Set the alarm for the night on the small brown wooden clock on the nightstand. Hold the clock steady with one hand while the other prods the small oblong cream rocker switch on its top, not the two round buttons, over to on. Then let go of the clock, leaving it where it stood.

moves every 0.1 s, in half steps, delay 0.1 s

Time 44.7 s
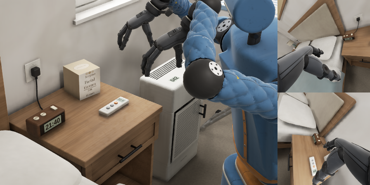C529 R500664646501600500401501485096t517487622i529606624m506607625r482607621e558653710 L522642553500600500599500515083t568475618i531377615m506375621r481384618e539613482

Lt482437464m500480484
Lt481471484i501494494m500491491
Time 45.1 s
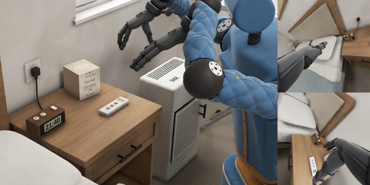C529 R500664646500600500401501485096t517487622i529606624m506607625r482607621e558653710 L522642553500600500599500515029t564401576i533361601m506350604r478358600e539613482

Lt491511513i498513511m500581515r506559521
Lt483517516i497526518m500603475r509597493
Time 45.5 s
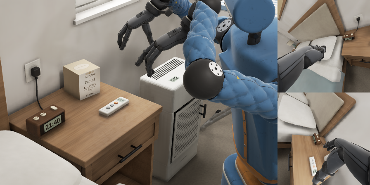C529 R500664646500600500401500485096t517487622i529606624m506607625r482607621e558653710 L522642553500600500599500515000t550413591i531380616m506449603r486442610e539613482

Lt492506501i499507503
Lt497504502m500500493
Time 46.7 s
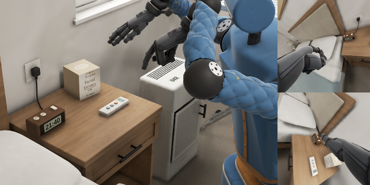C529 R500664646500600500401500485028t564599576i533637603m506650604r478642600e558653710 L522642553500600500599500515000t535422594i530390621m506460565r487462560e539613482

Rt491479512i494446525m500426517r505449520
Rt481465511i492424519m500402481r508410498
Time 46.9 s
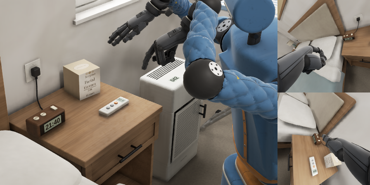C529 R500664646500600500401500485017t561596580i531624614m506635615r479635606e558653710 L522642553500600500599500515000t535422594i530390621m506460565r487462560e539613482

Rt469457501i494439505m500426458r507415459
Rt471464494m500469462r503454449
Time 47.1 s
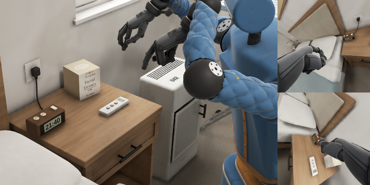C529 R500664646501600500401501485000t549574588i526571629m506558606r486566612e558653710 L522642553500600500599500515000t535422594i530390621m506460565r487462560e539613482

Rt482480494m500494485
Rt491492495i500498499m500498493
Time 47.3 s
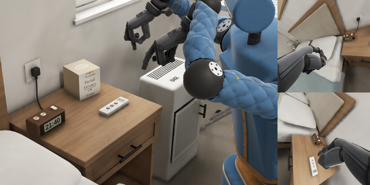C529 R500664646500600500401500485000t534550587i523547624m506545581r487540572e558653710 L522642553500600500599500515000t535422594i530390621m506460565r487462560e539613482

Rt493498496i500498500m500499494r500500497
R491502496501500503500t498498499i500499500m500500496 L489502505501502503500e502498497
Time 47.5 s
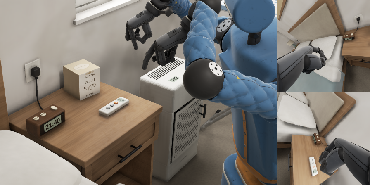C529 R500664646500600500401501485000t526546583i524550625m506544578r487540568e558653710 L522642553500600500599500515000t535422594i530390621m506460565r487462560e539613482

R476508493499500504500t499499499 L469510518500508507500e506490494
R456514490498500506500t499500498i500497499 L445522529502512511500e513478499
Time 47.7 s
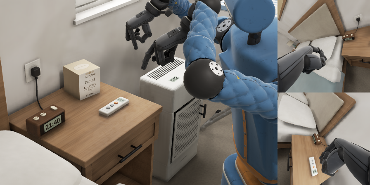C529 R498665646499600500401499485000t525544583i524550625m506544575r487540567e556655709 L520643554499600500599501513000t535422594i530390621m506460565r487462560e540612482

R438520485499500509500t499500498 L428528536504514512500e507484504
R431522485499500509500 L420534538504514512500e491506513
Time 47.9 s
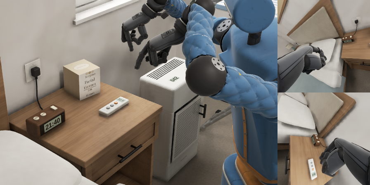C529 R492667645497600499401497485000t525544582i524549625m506544575r487540567e552659707 L512646558494600500599505509000t535422594i530390621m506460565r487462560e541609483

R431522485499500509500t499500499 L419538540503514514500e475530520
R431524485501500510500e477520485 L419542540503514514500e470544523
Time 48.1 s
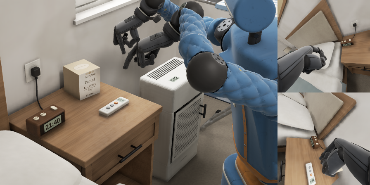C529 R484670643494600499401494485000t524544581i524548624m506544575r487540567e548663704 L503650563490600501599510503000t535422594i530390621m506460565r487462560e538612485

R429522487500500512500e468532472 L420542541503516514500e472544525
R431522488498500511500e462544463 L420544541505516515500
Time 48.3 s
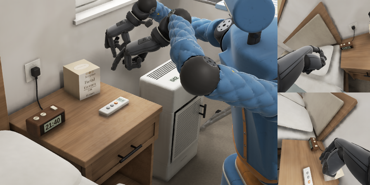C529 R476673642490600499402490485000t524544581i524548624m506544575r487540567e545665701 L493655567486599503599514498000t535422594i530390621m506460565r487462560e536616488

R431526488499500509500 L418548542505514515500
R431520488500500512500 L420548541503514514500
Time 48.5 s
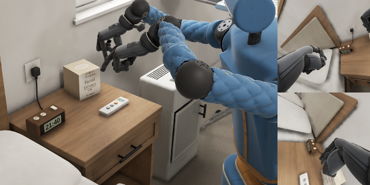C529 R468676640488599498402487485000t524544581i524548624m506544575r487540567e541669697 L484660572481598505598519492000t535422594i530390621m506460565r487462560e533621491

R431520485500500512500 L421550539503516514500
R429522484498500511500 L421554537505516515500
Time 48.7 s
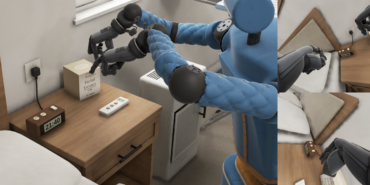C529 R460679639484599498402484485000t524544581i524548624m506544575r487540567e538672694 L475666577477597506596524487000t535422594i530390621m506460565r487462560e530626495

R427524483498500511500 L424558536505514515500
R429524484500500512500 L428560536503514514500
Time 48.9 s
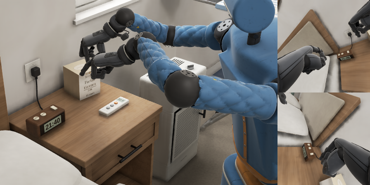C529 R451682637481598497403481485000t524544581i524548624m506544575r487540567e535674690 L465672581473596509594529481000t535422594i530390621m506460565r487462560e528632499

R429524487500500512500 L430562533503514514500
R431524488498500511500 L430564530505516515500
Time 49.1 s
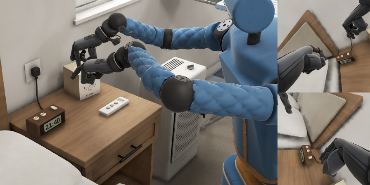C529 R443685636477597497404477485000t524544581i524548624m506544575r487540567e532676686 L457679585469594511591533476000t535422594i530390621m506460565r487462560e527638503

R429524487499500509500 L430568533505516515500e493580548
R432524487498500511500 L436570532505514515500e498594554
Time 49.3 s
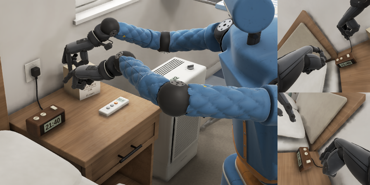C529 R435688634474597496405474485000t524544581i524548624m506544575r487540567e529677682 L449686589465593514588538471000t535422594i530390621m506460565r487462560e526645508

R437524487498500511500e474500466 L442572526503514514500e505584558
R449518490501500510500e478490476 L455560521503512514500
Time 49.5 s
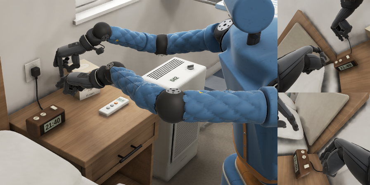C529 R427692633471596495405471485000t524544581i524548624m506544575r487540567e526677678 L441695592461591517585542467000t535422594i530390621m506460565r487462560e526654514

R464510493499500509500e484488485 L470544516504510512500
R481502497498502506500e489490491 L485524509502508508500
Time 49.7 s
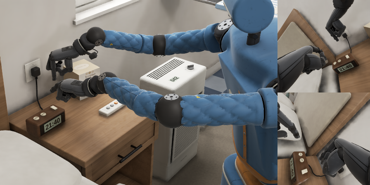C529 R421694632469595496406468485000t524544581i524548624m506544575r487540567e524676677 L436701595458589519581546464000t535422594i530390621m506460565r487462560e527658518

R493498500 L497508501
hold
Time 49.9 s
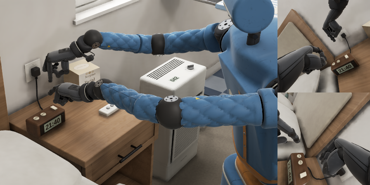C529 R419694632467594495407467486000t524544581i524548624m506544575r487540567e524675676 L434703596457588520579548461000t535422594i530390621m506460565r487462560e527659519

hold
hold
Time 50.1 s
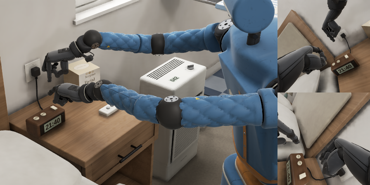C529 R419695632467594495407466486000t524544581i524548624m506544575r487540567e524675676 L435703596456588520579548462000t535422594i530390621m506460565r487462560e527660519

hold
R504494498
R506492499 L506494499
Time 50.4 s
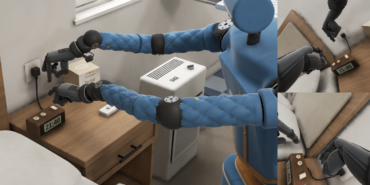C529 R419694632467594495407466486000t524544581i524548624m506544575r487540567e524675676 L434703596456588520579548462000t535422594i530390621m506460565r487462560e527660519

hold
hold
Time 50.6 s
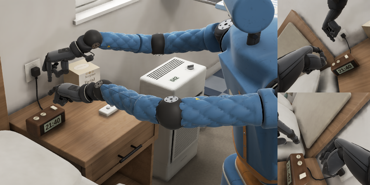C529 R419694632467594495407466486000t524544581i524548624m506544575r487540567e524675677 L435703596456588520579548462000t535422594i530390621m506460565r487462560e527659519

hold
R503500499 L506502499
R503512499e494504506 L506516499e494518501
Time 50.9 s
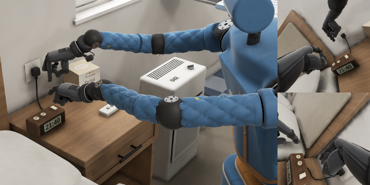C529 R419694632467594495407466486000t524544581i524548624m506544575r487540567e524675677 L435703596456588520579548462000t535422594i530390621m506460565r487462560e527660519

R501532498e488516514 L504534501501500498500e486536496
R499548497e487530513 L501548498e481548490
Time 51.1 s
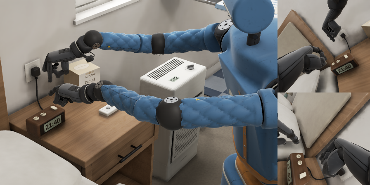C529 R419697632467594496407466486000t524544581i524548624m506544575r487540567e523676679 L435706596457588520579548462000t535422594i530390621m506460565r487462560e526664518

R501552498e488536511 L501550498e481552490
R503542499500498500500e489538509 L504542498e482550491
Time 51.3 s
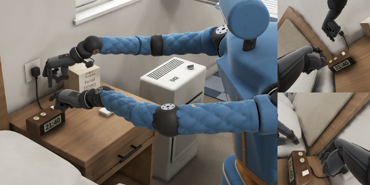C529 R419704632467594496407467486000t524544581i524548624m506544575r487540567e523680681 L435713596457588521579547462000t535422594i530390621m506460565r487462560e523669516

R503532499e488536507 L504534498500500500500e482544491
R504530498500500500500e488536507 L504532498e482542491
